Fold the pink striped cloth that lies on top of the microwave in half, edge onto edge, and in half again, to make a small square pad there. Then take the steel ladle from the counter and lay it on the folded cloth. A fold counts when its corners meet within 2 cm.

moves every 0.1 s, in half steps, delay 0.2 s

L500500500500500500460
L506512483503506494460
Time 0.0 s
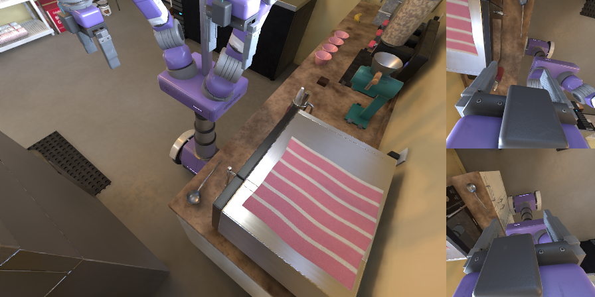C557 R420591382500600500421500561094e427559452 L506573364500600500421500561094e534551423

L511530455508518483460
L515542436511524477460
L516544429511524474463
L519544432510524476500
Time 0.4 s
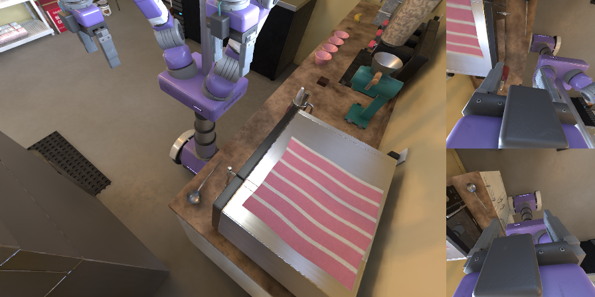C557 R420591382500600500421500561094e427559452 L509580353513599505430505571054e531553414

L518542436510526476500e468518441
L518540436511526474500e463520444
L515540433511526474500
L518542431510524476500
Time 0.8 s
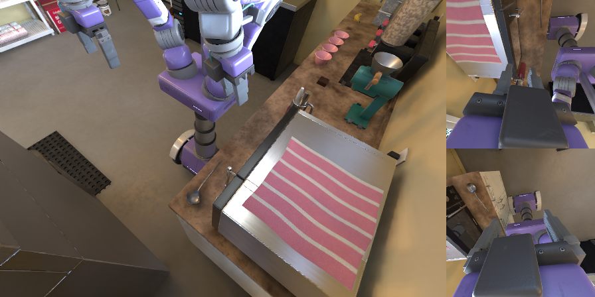C557 R420591382500600500421500561094e427559452 L513588341530595509445510583036e524557399

L518542431510524476500
L518540433510526476500
L516540432510526476500
L516540429510526476500
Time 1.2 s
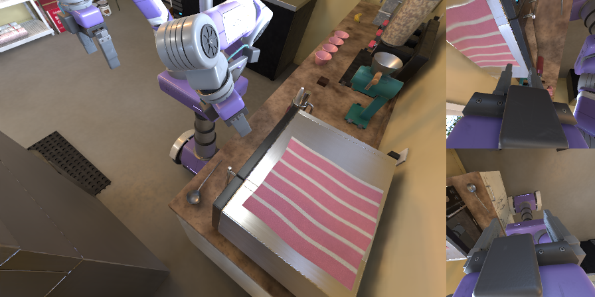C557 R420591382500600500421500561094e427559452 L517599324551585509466510594036e517565387

L516540429510526476500
L518540431510524476500
L516540429510524476500
L515540433510526476500
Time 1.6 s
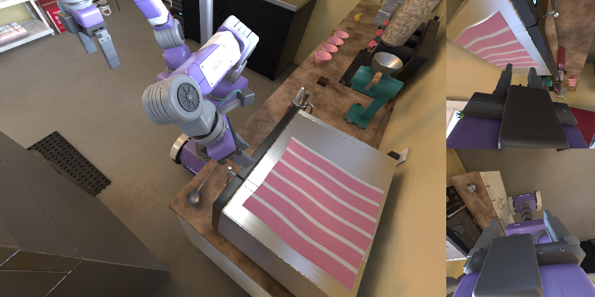C557 R420591382500600500421500561094e427559452 L521607310565575505484507598036e509576375

L516540438510526476500
L519542449508520480500
L521550464504512490500
L520550480
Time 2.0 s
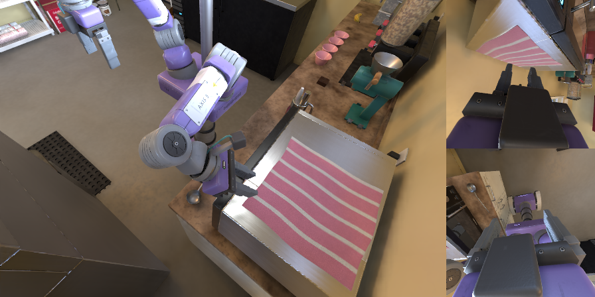C557 R420591382500600500421500561094e427559452 L524616296578563498502500600036e503587368

L517544491499502499500
L513534498
L510526501
L506516500
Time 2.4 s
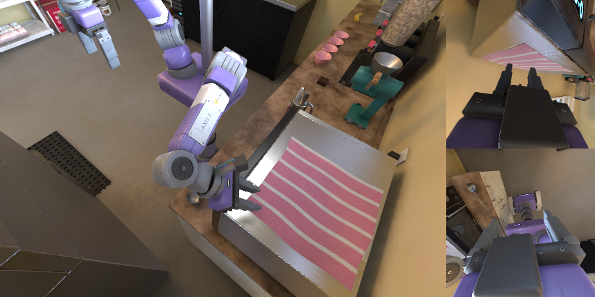C557 R420591382500600500421500561094e427559452 L528626294579561497505500600036e506588367

L503506500
hold
hold
L500500500500500500494
L500504500
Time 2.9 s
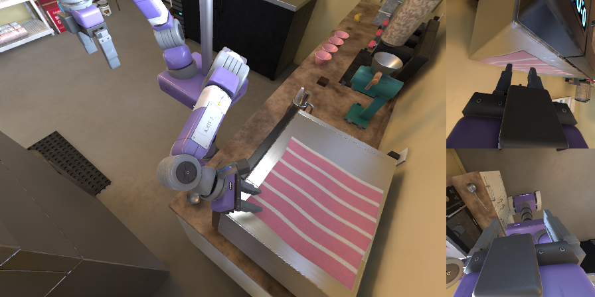C557 R420591382500600500421500561094e427559452 L529628294579562496505500600036e507588367

L503510500
L504512501
L501510501
L500508500
L500510500
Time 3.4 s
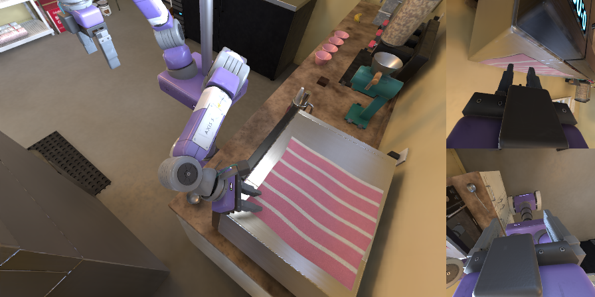C557 R420591382500600500421500561094e427559452 L530630294579561496505500600030e508588367

L500510500
L500510500
L500510500
L500510500
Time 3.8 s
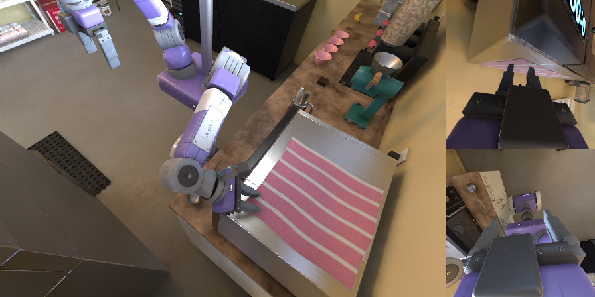C557 R420591382500600500421500561094e427559452 L530632294579561496505500600030e508588366

L500510500
L500514500
L500500500
hold
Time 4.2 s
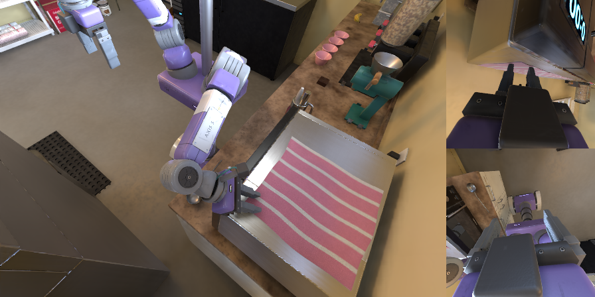C557 R420591383500600500421500561094e427559452 L530633294579561496504501600030e508588366

hold
hold
hold
hold
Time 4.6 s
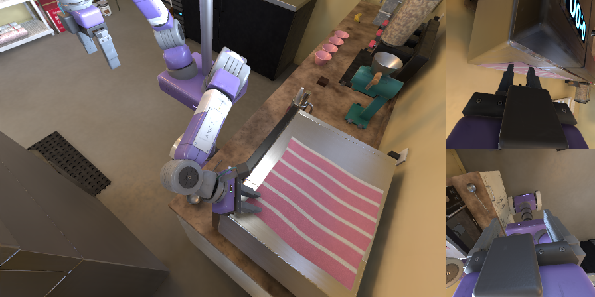C557 R420591382500600500421500561094e427559452 L530633294579561496505500600030e508588367

L500502497
L499504499
L500506500500498500490
L500508500501498501490
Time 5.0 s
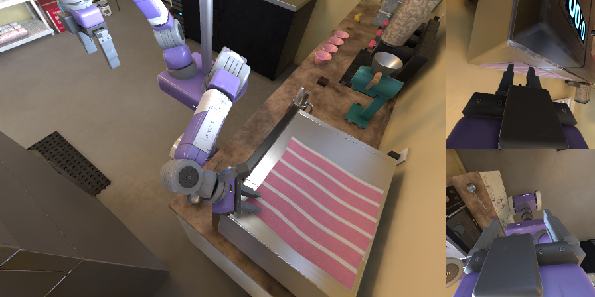C557 R420591382500600500421500561094e427559452 L530633294579561496505500600030e508588366

L500508500501500501490
hold
hold
L499508499501500501490
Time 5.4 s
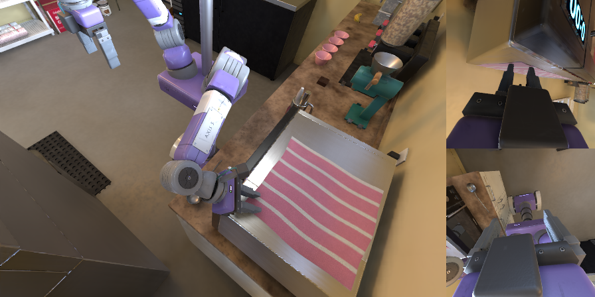C557 R420591383500600500421500561094e427559452 L530633294579561497504500600020e507589366

L500508497501500501490
L500508497500500503495
L500508500500500503495
L500508500
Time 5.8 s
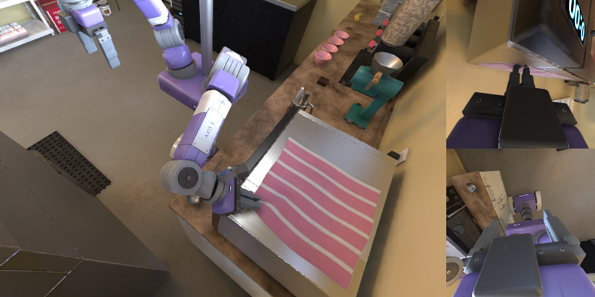C557 R420591383500600500421500561094e427559452 L530633294579561497504500600003e507589366

hold
hold
L501492501493492507500
L504474504483484514500
L509462506478480517500
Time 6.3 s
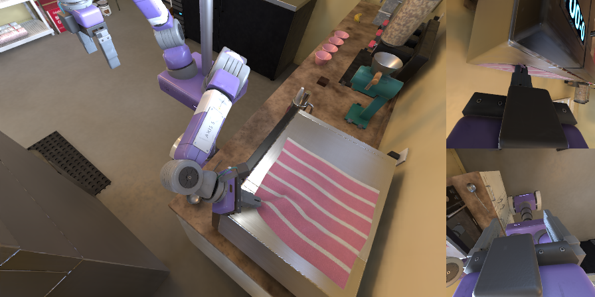C557 R420591382500600500421500561094e427559452 L529633294578562497503501600002e508588366

L510458510479478519500
L514458511480478517500
L518462510479480516500
L526468514479480516500
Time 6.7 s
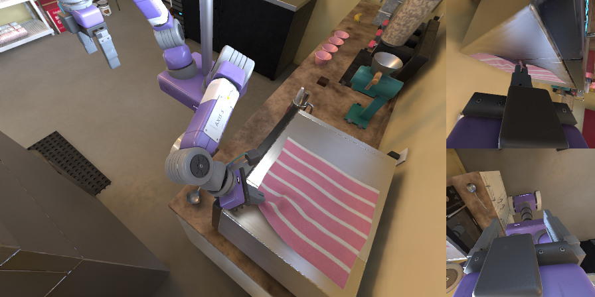C557 R420591382500600500421500561094e427559452 L532623296569572498484518597002e512583369

L534474520480480517500
L545480522479480519500
L553488524478480517500
L558496526479480516500
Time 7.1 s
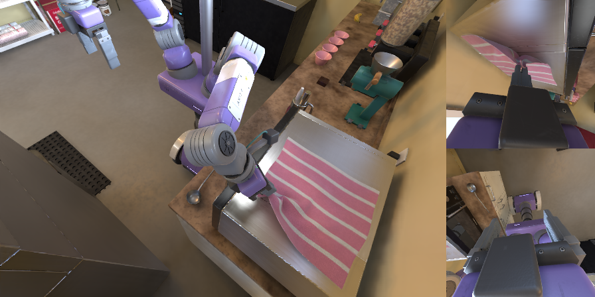C557 R420591382500600500421500561094e427559452 L539617300559580495467530589002e520575376

L562502528480480517500
L567510526480480517500
L567514526480480517500
L564518524480480517500
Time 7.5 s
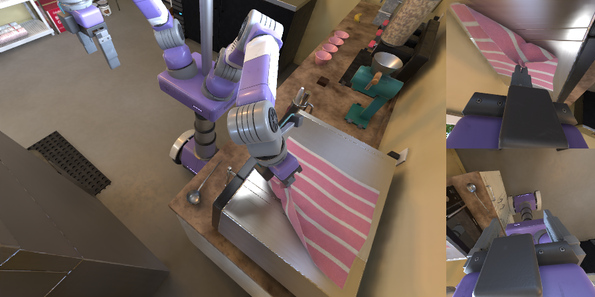C557 R420591382500600500421500561094e427559452 L553618306550586490449538577002e530567386

L562518522479480516500
L561518524479480516500
L558514524479480519500
L557508525479480519500
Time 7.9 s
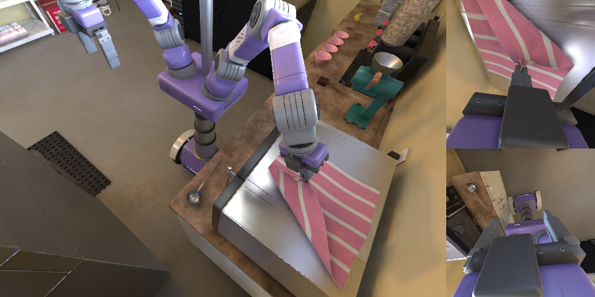C557 R420591382500600500421500561094e427559452 L567622311541590483433542561002e536563395

L554502525479480516500
L551494528479480516500
L550486532480480517500
L547476532480480517500
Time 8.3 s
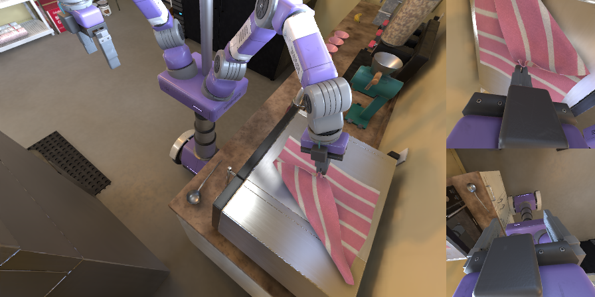C557 R420591382500600500421500561094e427559452 L578623316533591475421541545002e539559403

L541468532479480516500
L533464532479480516500
L524462530480480517500
L513460527480480517500
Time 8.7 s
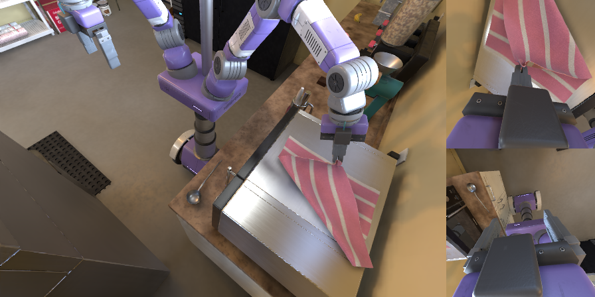C557 R420591382500600500421500561094e427559452 L588617323526590465410536525002e539556412

L503462523479480516500
L496464518479480516500
L487466516480480517500
L483470511480480517500
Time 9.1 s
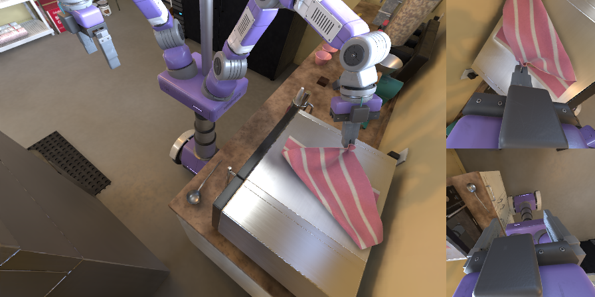C557 R420591382500600500421500561094e427559452 L590608329521586454404527506002e537553420

L483474509482480516500
L489484506487488510500
L496494501
hold
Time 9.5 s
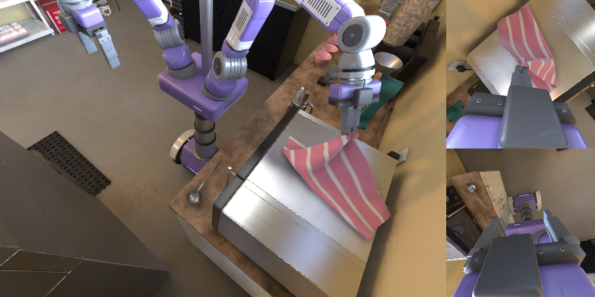C557 R420591382500600500421500561094e427559452 L587602331519582445402515488002e535551427

hold
hold
hold
hold
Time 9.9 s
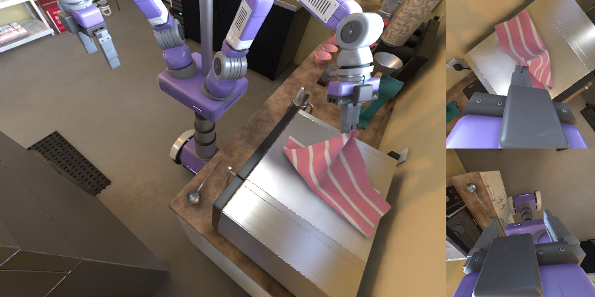C557 R420591382500600500421500561094e427559452 L587602331518581444402514488002e535551427

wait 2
L483510509497498503500
L463518517494496506500
L452522526492496506500e475490540
L448528527492494506500
L449536529493494507500
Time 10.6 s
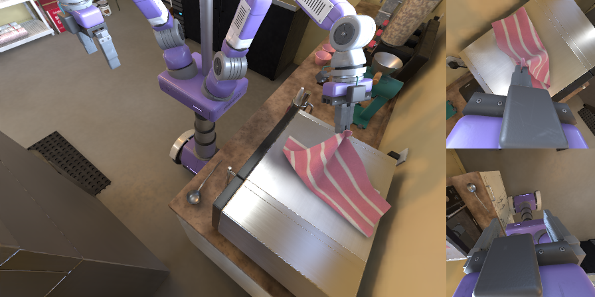C557 R420591382500600500421500561094e427559452 L580605335517579442402510485002e532550433

L451544527493496507500
L456552527493496507500
L463556526493496507500
L470558524494496506500
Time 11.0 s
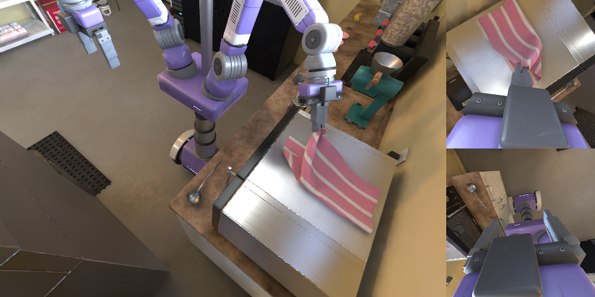C557 R420591382500600500421500561094e427559452 L569615341516577438402505481002e527549441

L475556520494496506500
L479550516
L485542513
L492524506
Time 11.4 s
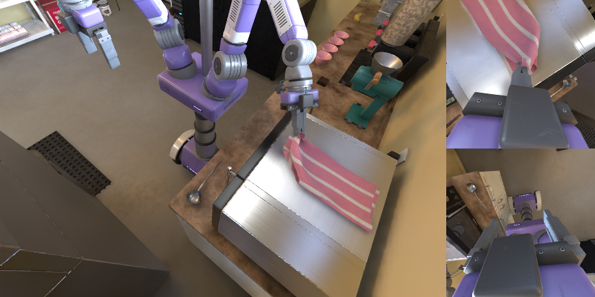C557 R420591382500600500421500561094e427559452 L563627345515575435402500478002e528549445

L497508503
hold
hold
hold
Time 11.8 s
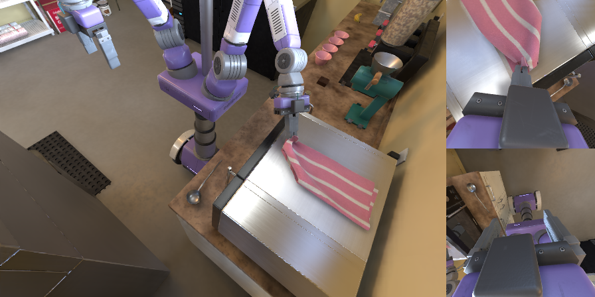C557 R420591382500600500421500561094e427559452 L562630346515575435402500478002e529549445

L514488489
L530474476
L537466471
L537458471
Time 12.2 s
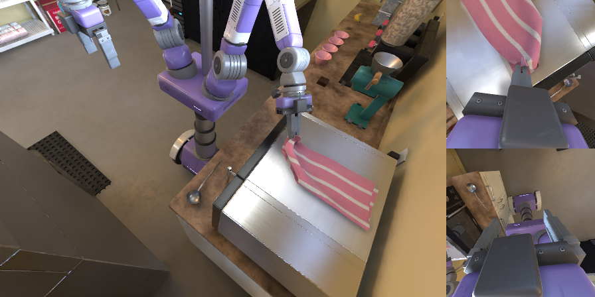C557 R420591382500600500421500561094e427559452 L565627344515575435402500478002e530549443

L531442474
L524428476
L518420476
L513422473
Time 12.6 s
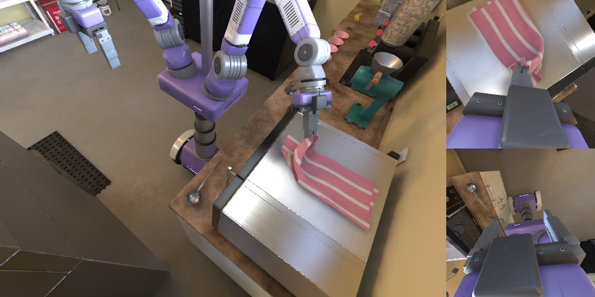C557 R420591382500600500421500561094e427559452 L573613337514575435402500478002e531550440

L507438465
L505460455
L507484445
L507502439
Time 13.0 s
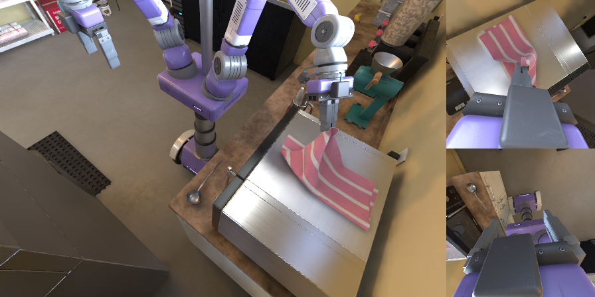C557 R420591382500600500421500561094e427559452 L575601329515575435402500478002e531550434

L507514439
L505518446
L503510469
L500502492
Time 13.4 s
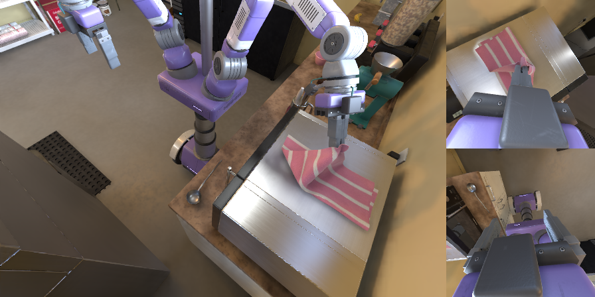C557 R420591382500600500421500561094e427559452 L576603317514575435402500478002e535552423

hold
hold
hold
hold
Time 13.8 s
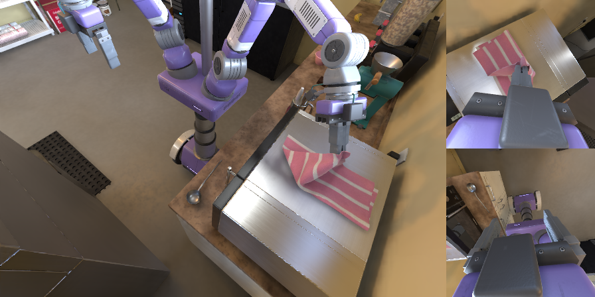C557 R420591382500600500421500561094e427559452 L576603316514575435402500478002e536552422

hold
hold
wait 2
L493478507
L483460514
